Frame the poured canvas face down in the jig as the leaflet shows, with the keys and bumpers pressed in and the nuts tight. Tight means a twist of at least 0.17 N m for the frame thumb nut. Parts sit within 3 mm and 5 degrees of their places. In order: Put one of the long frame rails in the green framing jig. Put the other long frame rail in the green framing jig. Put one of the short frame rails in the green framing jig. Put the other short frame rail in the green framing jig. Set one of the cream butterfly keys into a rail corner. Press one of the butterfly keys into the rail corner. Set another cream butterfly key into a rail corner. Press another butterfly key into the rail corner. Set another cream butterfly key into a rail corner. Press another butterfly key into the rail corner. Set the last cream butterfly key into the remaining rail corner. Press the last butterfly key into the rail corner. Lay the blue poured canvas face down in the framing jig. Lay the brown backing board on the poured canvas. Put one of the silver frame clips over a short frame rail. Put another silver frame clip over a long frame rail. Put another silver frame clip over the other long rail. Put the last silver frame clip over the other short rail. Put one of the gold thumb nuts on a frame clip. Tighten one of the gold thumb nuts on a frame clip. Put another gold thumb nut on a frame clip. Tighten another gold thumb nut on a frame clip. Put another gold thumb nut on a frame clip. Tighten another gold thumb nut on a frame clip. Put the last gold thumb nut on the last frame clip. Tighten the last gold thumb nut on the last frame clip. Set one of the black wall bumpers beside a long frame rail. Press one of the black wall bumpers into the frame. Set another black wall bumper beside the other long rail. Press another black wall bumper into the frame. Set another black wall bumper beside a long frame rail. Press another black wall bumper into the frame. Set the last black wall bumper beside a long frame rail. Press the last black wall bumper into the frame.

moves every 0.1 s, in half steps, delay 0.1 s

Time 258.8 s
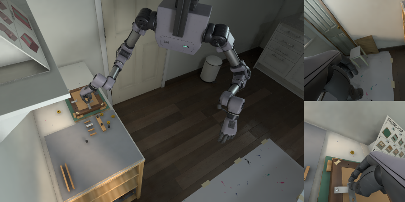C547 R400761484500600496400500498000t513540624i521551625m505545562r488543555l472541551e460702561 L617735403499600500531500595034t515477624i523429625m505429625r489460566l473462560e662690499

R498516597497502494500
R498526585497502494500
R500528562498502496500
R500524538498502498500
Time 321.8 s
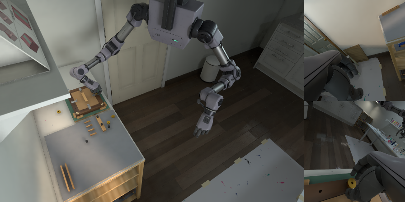C547 R407769514504600501599496487031t515524625i523570625m505570625r489540566l473538559e438698564 L584735410499600500547500588034t515477624i523429625m505429625r489460566l473462560e644690497

R493470489500514500500
R484466480500526498500t500503500i500498500m500498500
R477480468498536496500t500506500i500495500m500494500
R474500464498540498500t500509500i499492500m500491500
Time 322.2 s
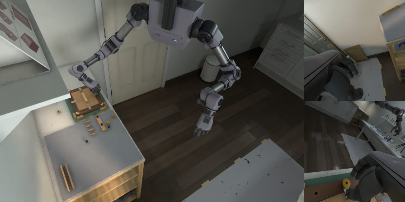C547 R406764512504600500597496476030t515524625i523570625m505569625r489540566l473538559e436697566 L584735410499600500547500588034t515477624i523429625m505429625r489460566l473462560e644690497

R481514472498532498500t500505500i499493500m500495500
R488518481498520498500t500504500m500495500
R493510491498510500500t500501500i500499500m500499500
Rt500506498i500498499m500497499r500500499l500500499
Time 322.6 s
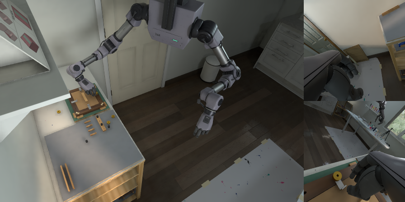C547 R401765506506600498589494455015t515532625i522562625m505561625r489540566l473538559e434695563 L584735410499600500547500588034t515477624i523429625m505429625r489460566l473462560e644690497

Rt500502500i500498500m500499500r500500501l500499500
Rt500502500i500499500m500499500r500500501l500499500
R500502500t500505499i500498500m500498499r500500499l500500499
R498506500t500499500i500499500m500500501r500499500l500501500
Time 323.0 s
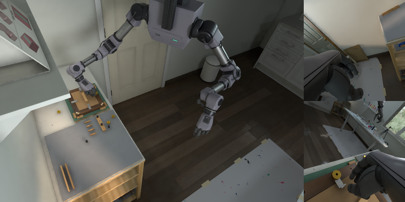C547 R401766505506600497588494453009t515535624i522560625m505559625r489540566l473537559e434695564 L584735410499600500547500588034t515477624i523429625m505429625r489460566l473462560e644690497

R498512498t500498500m500500501
R498520498t500497501r500500501l500500501
R498522500
R498518500
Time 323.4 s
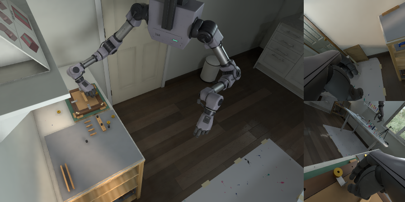C547 R401769505506600497588494453009t515535624i522559625m505559626r489540566l473538559e434696561 L584735410499600500547500588034t515477624i523429625m505429625r489460566l473462560e644690497

R498512500
hold
R498500502
R496502502
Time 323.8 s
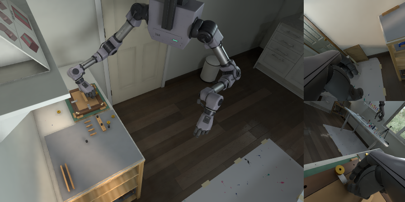C547 R400771505506600497588494453009t515535624i522559625m505559626r489540566l473538560e434696559 L584735410499600500547500588034t515477624i523429625m505429625r489460566l473462560e644690497

R494502503
R494500503
R494500503
R494500503t499498500
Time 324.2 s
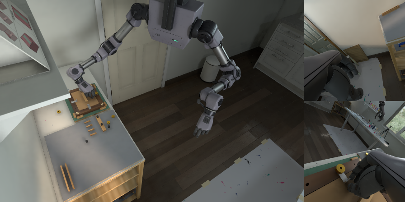C547 R399771506506600497588494453008t516536624i522559625m505559626r489540566l473538560e434695559 L584735410499600500547500588034t515477624i523429625m505429625r489460566l473462560e644690497

hold
hold
hold
R502498500
R504492500t500501500
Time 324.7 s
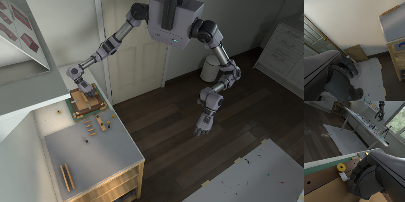C547 R398771506506600497588494453010t515534624i522559625m505559626r489540566l473538560e434695558 L584735410499600500547500588034t515477624i523429625m505429625r489460566l473462560e644690497

R504484500t500501500
R504480500
R502480500
R500486500
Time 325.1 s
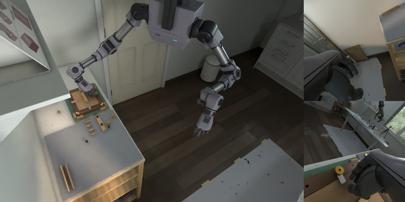C547 R399768506506600497588494453009t515535624i522559625m505559626r489540566l473538560e434695561 L584735410499600500547500588034t515477624i523429625m505429625r489460566l473462560e644690497

R500494500
hold
hold
hold
R502492502500498500500
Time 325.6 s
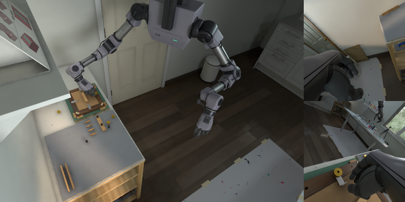C547 R399766506506600497588494453009t515535624i522559625m505559626r489540566l473538560e433695563 L584735410499600500547500588034t515477624i523429625m505429625r489460566l473462560e644690497

R505486506500492502500t500498500i500502500m500502499
R512482515500482502500t500494500i500505500m500506499
R520482522502474502500t500491500i501508500m500509500
R527492529502466502500t500492500i501508500m500508500
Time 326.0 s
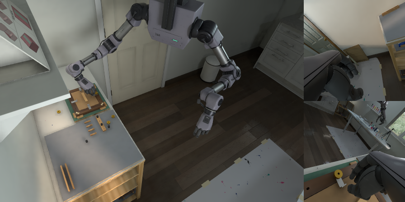C547 R401764508505600498591495459013t515533624i522561625m505561625r489540566l473538560e433695565 L584735410499600500547500588034t515477624i523429625m505429625r489460566l473462560e644690497

R529508531500464502500
R524516524500472500500m500502500
R516516515502482500500
R505510508502490500500
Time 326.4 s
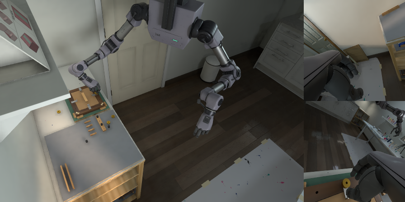C547 R406764514504600499598496482029t515525624i522569625m505569625r489540566l473538560e436697568 L584735410499600500547500588034t515477624i523429625m505429625r489460566l473462560e644690497

R502504504500496500500
hold
R500500500
R500502500
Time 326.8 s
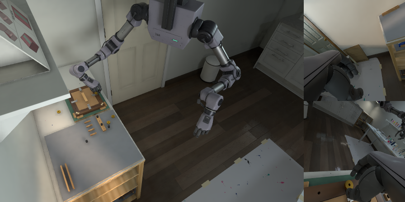C547 R407766515503600500599496487029t515525624i522569625m505569625r489540566l473538560e437698567 L584735410499600500547500588034t515477624i523429625m505429625r489460566l473462560e644690497

R500514500
R500528500
R502520500
R500506500
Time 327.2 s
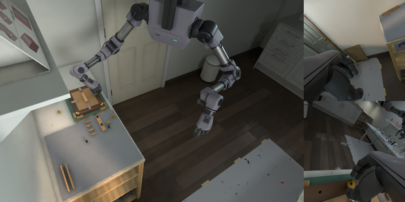C547 R407769515504600500599496486029t515525624i522569625m505569625r489540566l473538560e438698565 L584735410499600500547500588034t515477624i523429625m505429625r489460566l473462560e644690497

hold
Rt500502500m500499500
Rt500505500i500496500m500496500
hold
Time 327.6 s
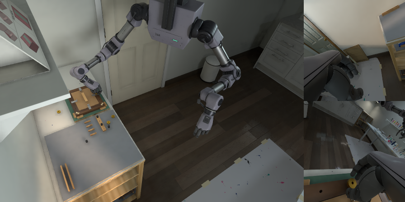C547 R407769515504600500599496487028t515526624i522569625m505568625r489540566l473538560e438698565 L584735410499600500547500588034t515477624i523429625m505429625r489460566l473462560e644690497

Rt500504500i500496500m500496500
Rt500499500i500496500m500496500
Ri500496500m500496500
Ri500496500m500498500
Rt501505499i500500499r500500499
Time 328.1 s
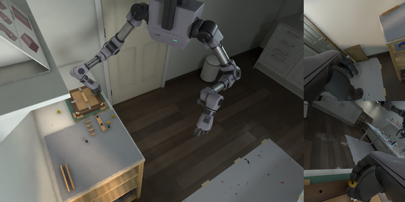C547 R407769515504600500599496487020t515527624i522563625m505562625r489540566l473538560e438698565 L584735410499600500547500588034t515477624i523429625m505429625r489460566l473462560e644690497

Rt501509498i500498499m500498499r500500497l500500498
Rt501509498m500497498
Ri500496499m500496498r500500497l500500497
R500500500500508500500r500500497
R500502500500546500500t501508498r500500497l500500498
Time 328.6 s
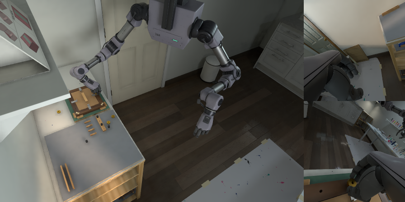C547 R407769515503600500599496487018t515530624i522563625m505563625r489540564l473538558e438698565 L584735410499600500547500588034t515477624i523429625m505429625r489460566l473462560e644690497

R500502502500586500500r500500497l500500498
R500500504500604500500t501509498i500496499r500501497l500500498
R502500502500608500500t501509498i500495499m500495499r500501497l500501498
R502502502498608500500m500494498l500501498
